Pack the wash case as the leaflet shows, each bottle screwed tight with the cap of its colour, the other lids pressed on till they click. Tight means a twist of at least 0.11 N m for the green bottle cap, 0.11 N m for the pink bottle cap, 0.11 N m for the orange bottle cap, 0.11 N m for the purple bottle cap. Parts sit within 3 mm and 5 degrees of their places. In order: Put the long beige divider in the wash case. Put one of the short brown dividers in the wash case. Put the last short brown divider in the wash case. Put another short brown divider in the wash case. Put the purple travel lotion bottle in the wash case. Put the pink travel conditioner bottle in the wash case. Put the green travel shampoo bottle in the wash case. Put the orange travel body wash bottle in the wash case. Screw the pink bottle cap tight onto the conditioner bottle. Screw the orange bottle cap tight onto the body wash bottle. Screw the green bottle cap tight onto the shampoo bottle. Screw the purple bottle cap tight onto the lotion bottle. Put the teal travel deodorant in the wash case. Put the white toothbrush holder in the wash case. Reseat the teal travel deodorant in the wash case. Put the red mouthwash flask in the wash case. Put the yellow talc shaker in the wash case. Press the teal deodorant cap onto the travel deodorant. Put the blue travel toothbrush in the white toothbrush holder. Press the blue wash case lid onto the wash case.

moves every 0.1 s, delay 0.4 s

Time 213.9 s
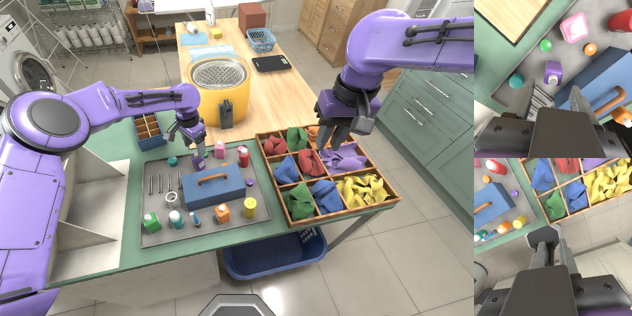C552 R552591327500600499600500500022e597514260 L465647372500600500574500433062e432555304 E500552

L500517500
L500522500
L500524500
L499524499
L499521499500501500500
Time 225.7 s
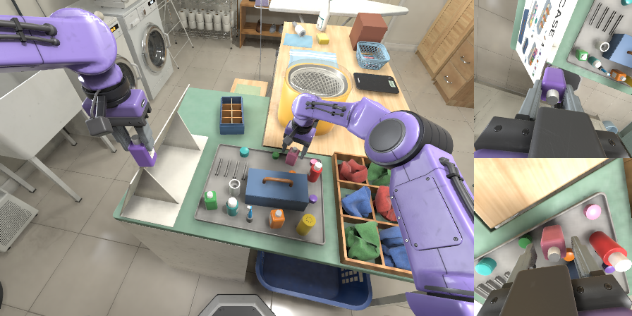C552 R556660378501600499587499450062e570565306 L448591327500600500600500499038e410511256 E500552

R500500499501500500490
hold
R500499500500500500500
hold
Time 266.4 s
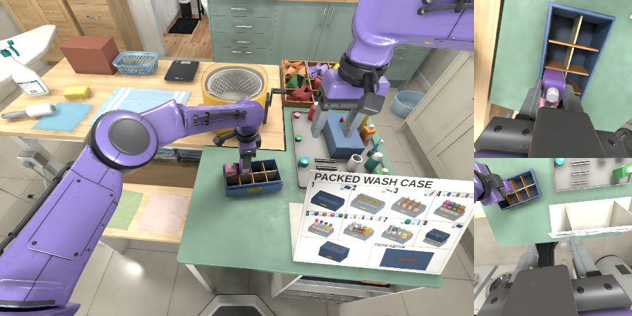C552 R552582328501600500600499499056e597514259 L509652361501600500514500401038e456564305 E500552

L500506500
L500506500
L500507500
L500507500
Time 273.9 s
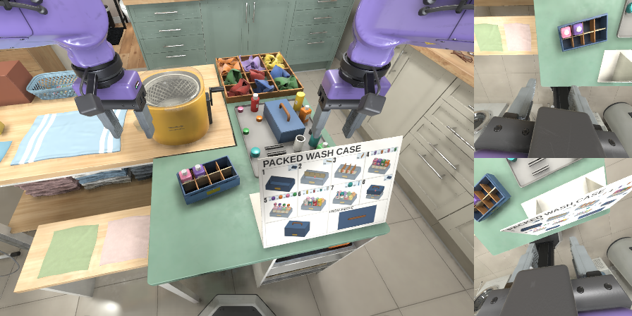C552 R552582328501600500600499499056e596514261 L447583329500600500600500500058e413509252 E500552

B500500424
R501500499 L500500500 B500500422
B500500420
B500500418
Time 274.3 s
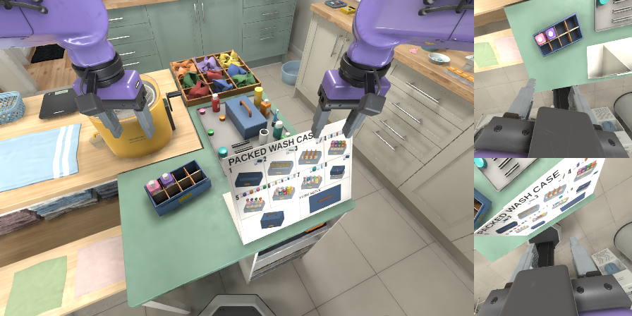C552 R552582328501600500600499499056e596514261 L447583329500600500600500500058e413509252 E500552

B500500416
B500500414
B500500413
B500500412
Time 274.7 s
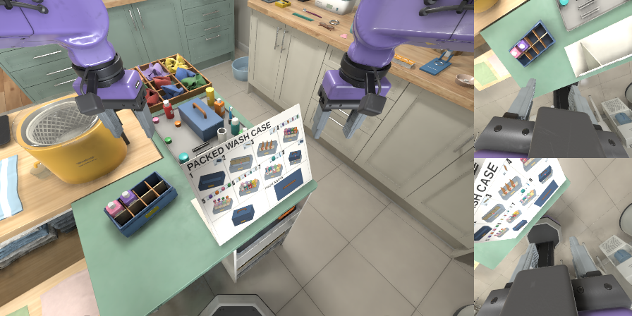C552 R552582328500600500600500499056e596514262 L447583329500600500600500500058e412509252 E500552

B500500411
B500500410
B500500410
B500500411
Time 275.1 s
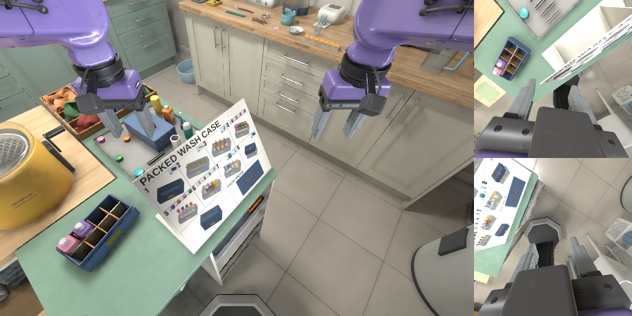C552 R552582328500600500600500499056e596514262 L447583329500600500600500500058e412509252 E500552

B500500412
B500500412
B500500412
B500500414
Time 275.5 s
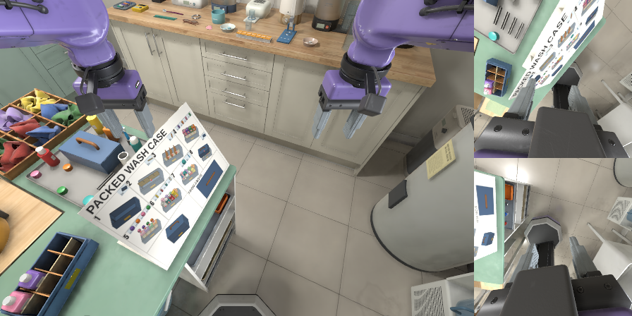C552 R552582328500600500600500499056e595514262 L447583329500600500600500500058e412509252 E500552

B500500416
B500500418
B500500420
B500500422
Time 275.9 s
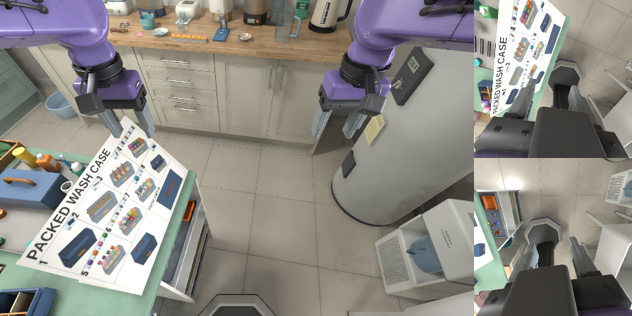C552 R552582328500600500600500499056e596514262 L447583329500600500600500500058e412509252 E500552

B500500424
B500500427
B500500431
B500500435
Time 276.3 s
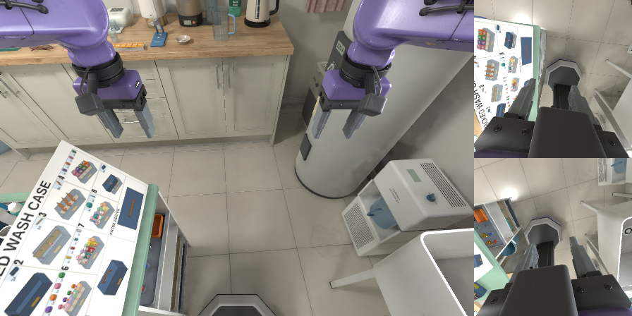C552 R552582328500600500600500499056e596514261 L447583329500600500600500500058e412509252 E500552

R499499500 B500500438
B500500441
B500500445
B500500449
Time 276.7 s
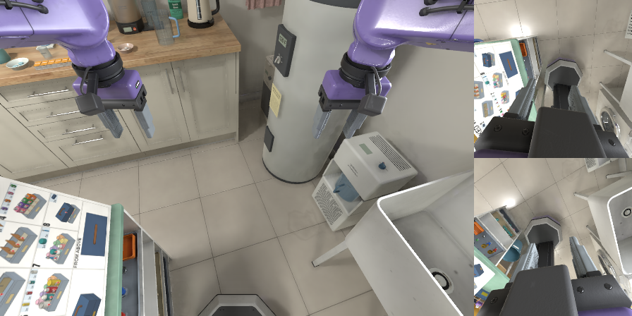C552 R552582328500600500600500499056e596514261 L447583329500600500600500500058e412509252 E500552

B500500454
B500500458
R499500500 L499500499 B500500462
B500500467
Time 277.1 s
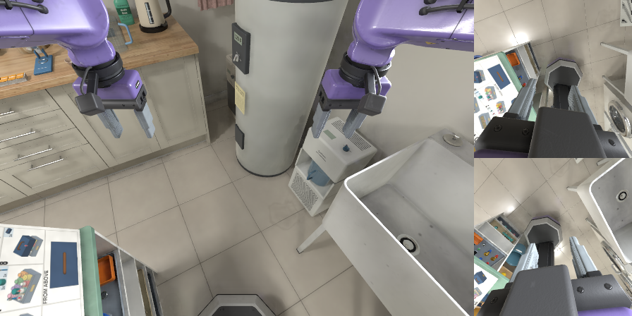C552 R552582328500600500600500499056e596514261 L447583329500600500600500500058e413509253 E500552

B500500472
B500500477
L499500500 B500500481
B500500486
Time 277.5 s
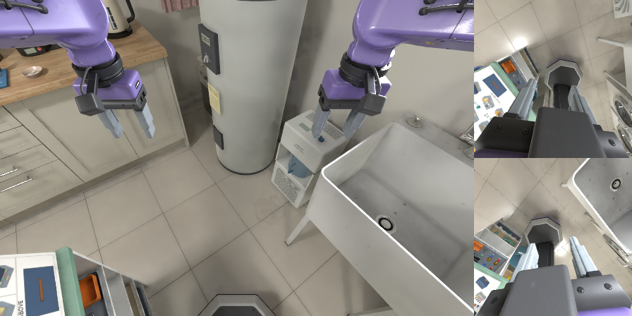C552 R552582328500600500600500499056e596514260 L447583329500600500600500500058e413509253 E500552

R499500500 B500500491
hold
B505500505
B515500516
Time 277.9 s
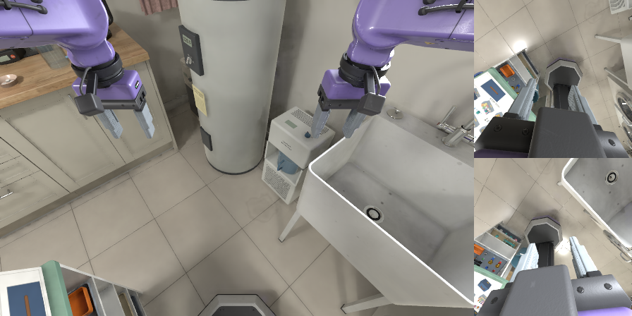C552 R552582328500600500600500499056e596514259 L447583329500600500600500500058e413509254 E500552

B527501530
R498502506 L498502504 B537501542
L497503505 B547502552
B555503560
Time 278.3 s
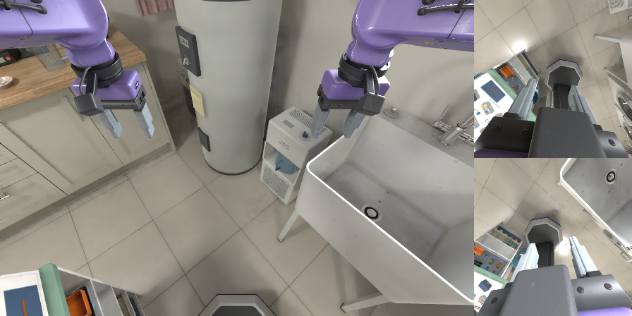C552 R551582329500600500600500499056e597514259 L447582329500600500600500500058e413509255 E500552

B561504567
B565504571
L498500500 B568504573
R498500501 B568505573
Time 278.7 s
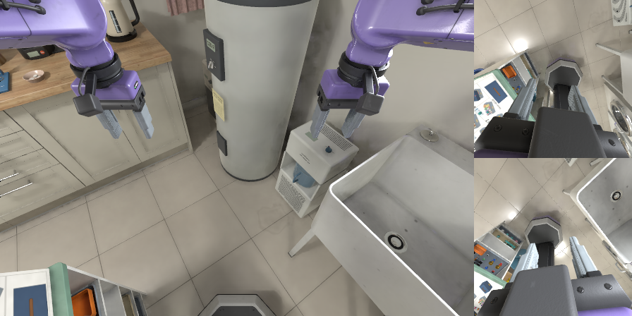C552 R551582329500600500600500499056e597514254 L446583329500600500600500500058e414509254 E500552

B566505572
B561504566
B555503558
R500498496 B548503551
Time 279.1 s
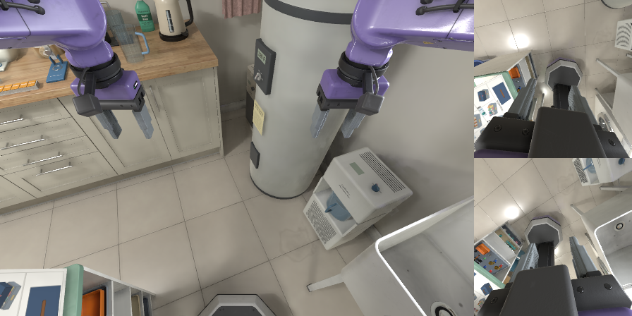C552 R551582329500600500600500499056e597514253 L446583329500600500600500500058e414509253 E500552

B539502542
L501499498 B527501529
R502499497 B516501516
L503498497 B507501506
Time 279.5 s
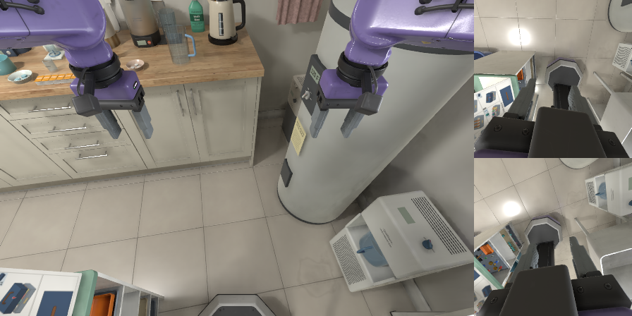C552 R551582328501600499600499499056e597513254 L446583328500600500600500500058e414509252 E500552

B509501501
L502498497 B519501500
B531501499
B542500497
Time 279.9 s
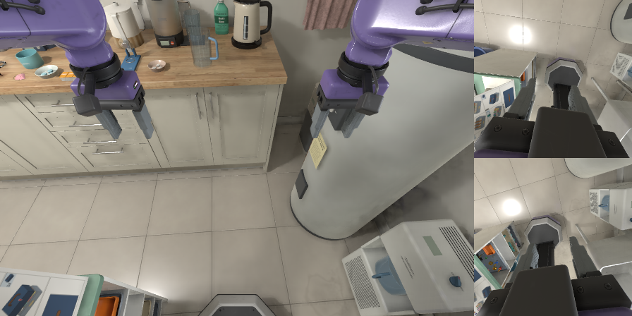C552 R551582328501600499600499499056e597513258 L447583328500600499600500500058e413509253 E500552

B552500496
B559500497
B563500498
B566500498
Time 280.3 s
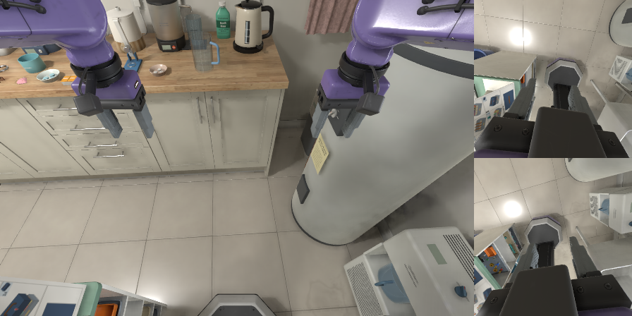C551 R551581329500600500600500499056e596514259 L447582329500600501600500500058e413509254 E500552

B567500498
B566500498
B562500498
B556500499
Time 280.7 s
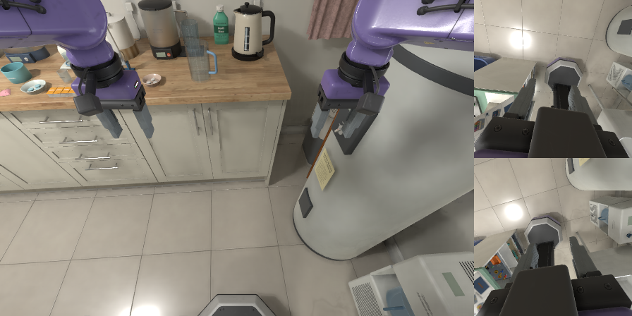C552 R551582329500600500600500499056e596514256 L447583329500600500600500500058e413509251 E500552

B548500499
B538500499
B527500498
B515500499
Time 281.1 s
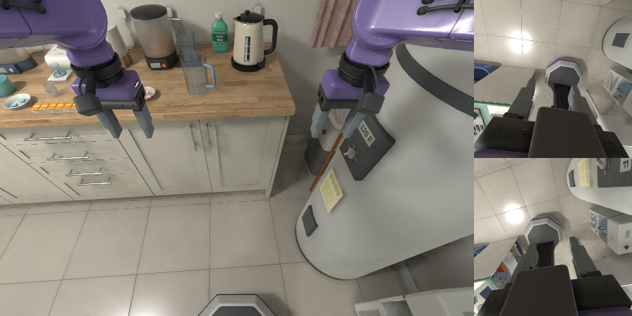C552 R551582328501600499600499499056e596514255 L447583329500600500600500500058e413509250 E500552

B506500501
B503500506
L500499497 B505500513
B509500521
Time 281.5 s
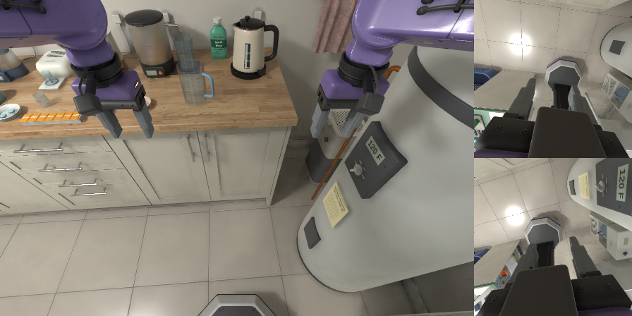C552 R551582328501600499600499499056e596514257 L447583329500600500600500500058e413509252 E500552

L498502503 B514500527
B518500531
B521500536
B524501542
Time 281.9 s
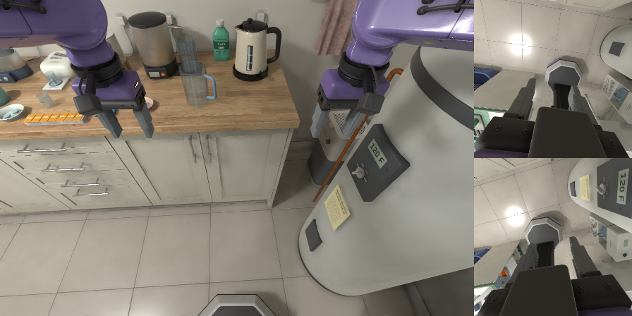C551 R551582329500600500600500499056e596514259 L447582329500600500600500500058e413509256 E500552

R499499499 B527501549
B530501553
B533502557
R499501502 B536502563
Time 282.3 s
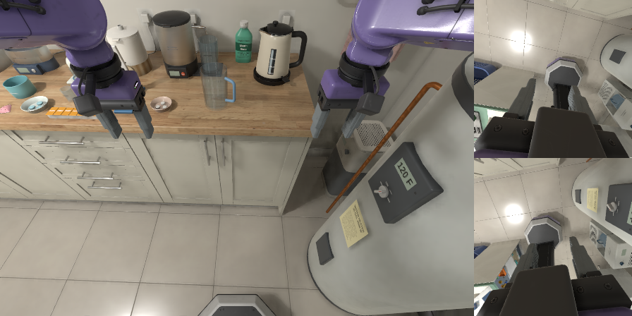C552 R551582328500600500600500499056e597514256 L447583329500600500600500500058e414509254 E500552

B539502567
L498500500 B541502571
B542503576
B544503579
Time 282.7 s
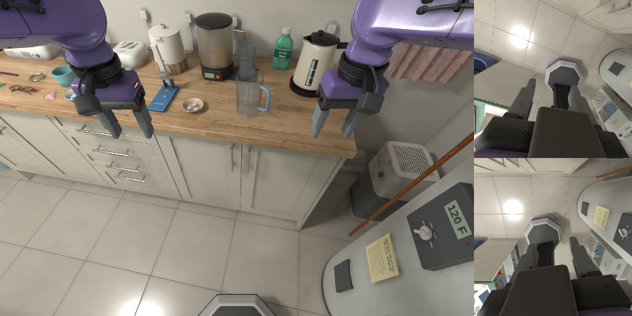C552 R551582329500600500600500499056e597514255 L447583329500600500600500500058e414509255 E500552

B546503580
B547504582
R499500501 B548504586
B549504586
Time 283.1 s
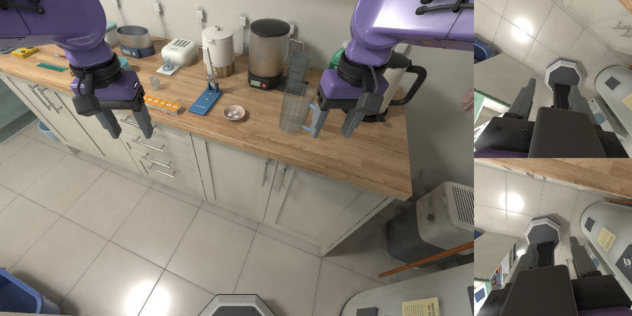C552 R551582329500600500600500499056e597514254 L446583329500600500600500500058e414509254 E500552

B549504585
B549504586
L499500499 B549504586
B549504586
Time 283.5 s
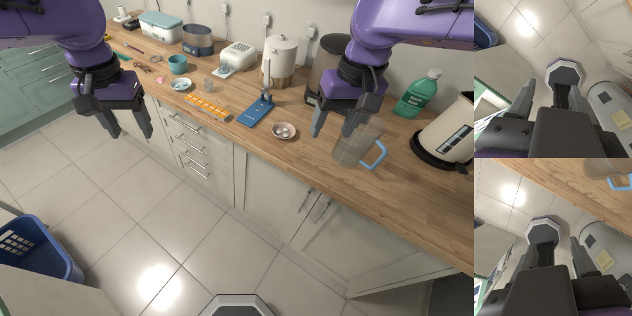C552 R551582329500600500600500499056e597514254 L446583329500600500600500500058e414509254 E500552

B548504585
B547504582
B546504580
B544504577
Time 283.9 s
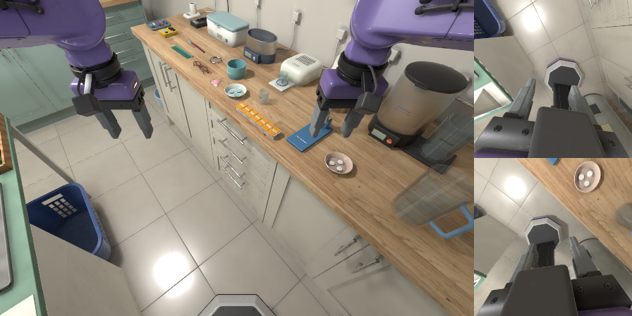C552 R551582329500600500600500499056e597514254 L446583329500600500600500500058e414509254 E500552

B542504574
B541504570
B539503565
B536503561
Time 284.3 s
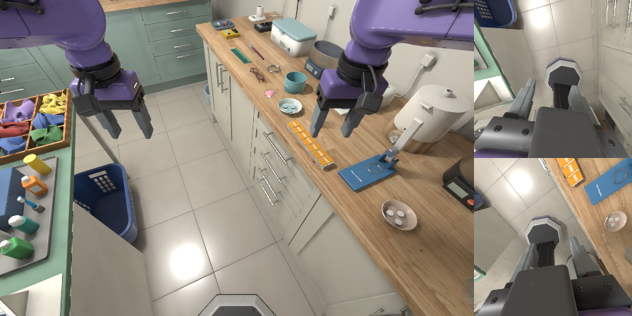C552 R551582329500600499600500499056e597514254 L446583329500600500600500500058e414509254 E500552

B533503557
R500499498 B530503552
R500499498 B527502545
B524502539
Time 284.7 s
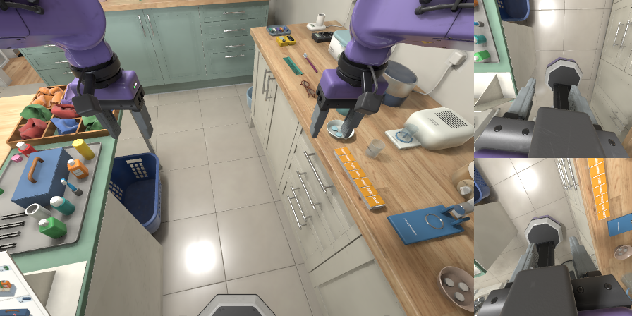C552 R551582329501600499600499499056e597514255 L446583329500600500600500500058e414509254 E500552

L501499499 B521502533
B517502528
R501500498 B514501521
L501500499 B510501516
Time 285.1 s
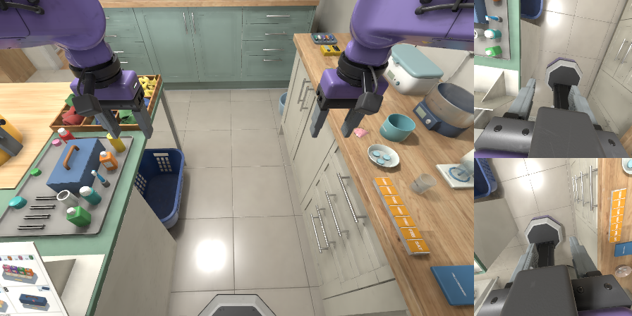C552 R551582329501600499600499499056e597514256 L446583329500600500600500500058e414509254 E500552

R501499498 L502500499 B506501511
B503501506
L501499499 B507501503
B519501502
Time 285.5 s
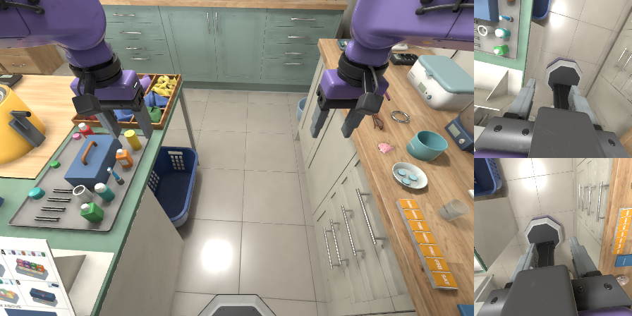C552 R551582328501600499600499499056e597514258 L446583329500600500600500500058e413509254 E500552

B534501499
B547500492
B555500489
B557499490
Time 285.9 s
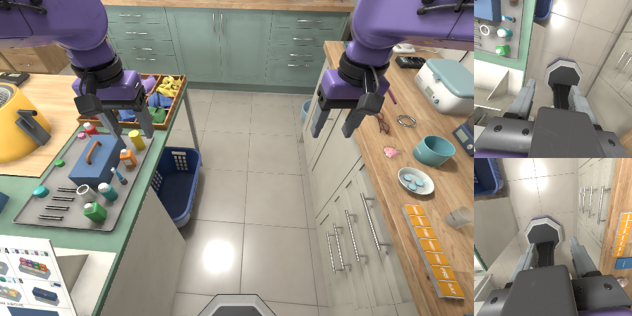C551 R551581329500600500600500499056e596514259 L447582329500600500600500500058e413509255 E500552

B554499491
B546499492
B534499493
B518499493
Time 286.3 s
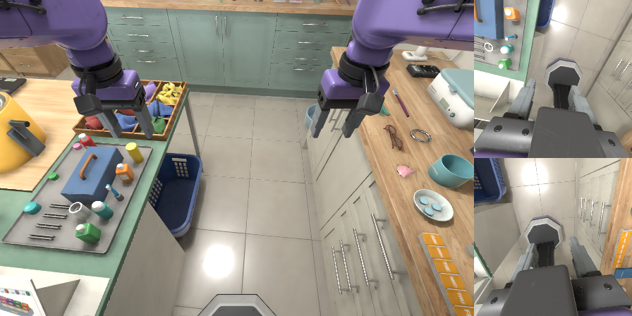C552 R551582328501600500600499499056e597513255 L447583329500600500600500500058e413509250 E500552

hold
hold
hold
hold
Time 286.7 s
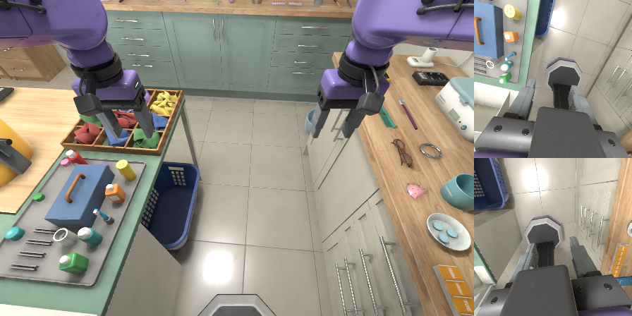C552 R551582328501600499600499499056e596513257 L447583329500600499600500500058e413509252 E500552

hold
hold
hold
hold
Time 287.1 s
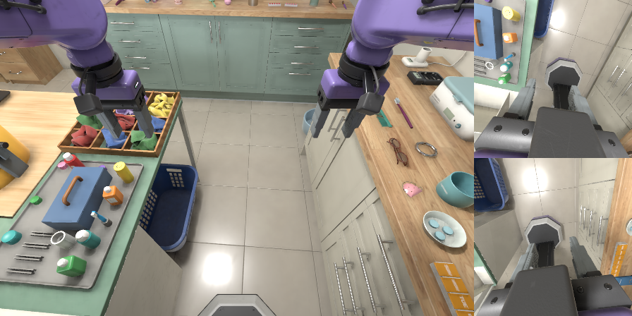C552 R551582329500600500600500499056e596514260 L447582329500600500600500500058e413509256 E500552

hold
hold
hold
hold
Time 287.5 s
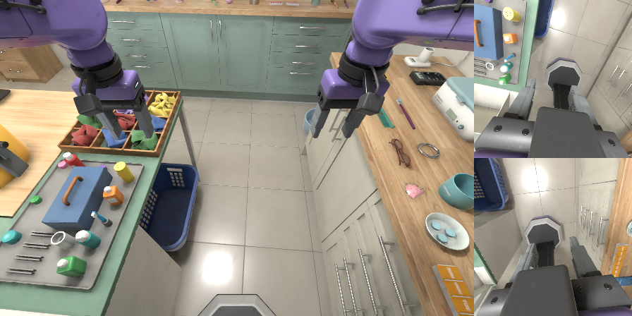C552 R551582328501600500600499499056e596514259 L447583329500600500600500500058e413509254 E500552

B501500500
B506500500
B515500501
B526500502
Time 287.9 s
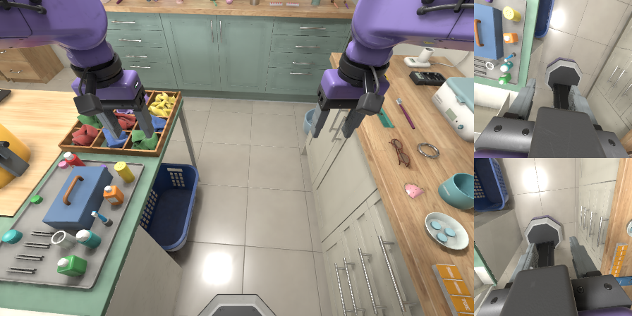C552 R551582328501600500600499499056e596514259 L447583329500600500600500500058e413509254 E500552

B536500503
B545500503
B553500503
B559500504
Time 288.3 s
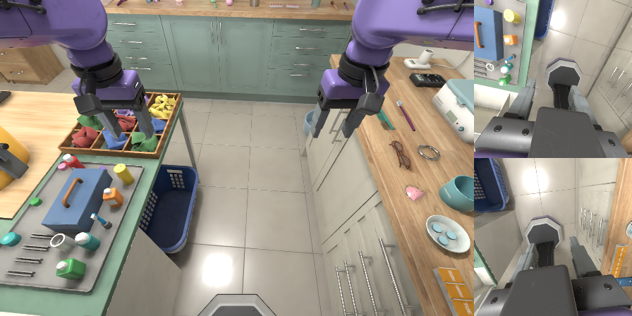C551 R551581329501600500600499499056e596514260 L447582329500600501600500500058e413509255 E500552

B564500504
B567500505
B570500505
B570501505
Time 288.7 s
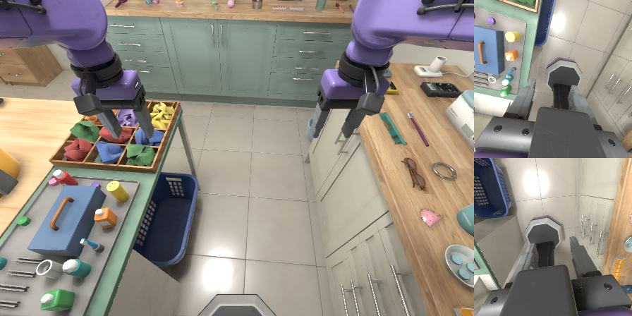C552 R551582329501600500600499499056e596514256 L447583329500600500600500500058e413509252 E500552

B569500504
B565500503
B561500503
B554500504
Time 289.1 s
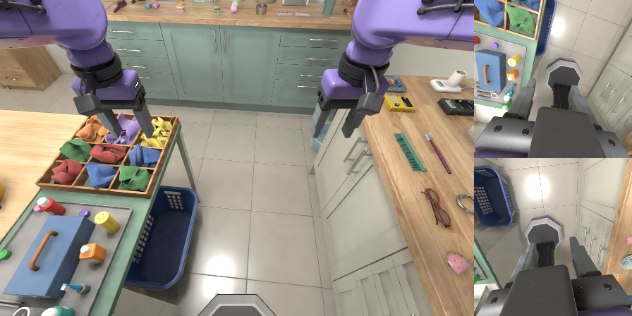C552 R551582329501600500600499499056e596514255 L447583329500600500600500500058e413509251 E500552

B547500503
B538500502
B529500502
B519500501
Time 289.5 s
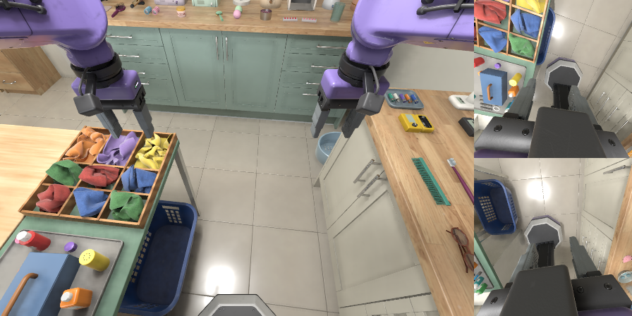C552 R551582328501600499600499499056e596514256 L447583329500600500600500500058e413509251 E500552

hold
B501500503
B499500508
B500500516
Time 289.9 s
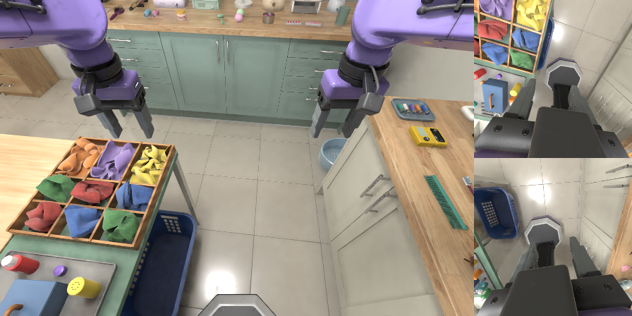C552 R551582328501600499600499499056e596513257 L447583329500600500600500500058e413509252 E500552

B500500524
B500500531
B500500537
R499499499 B500500544
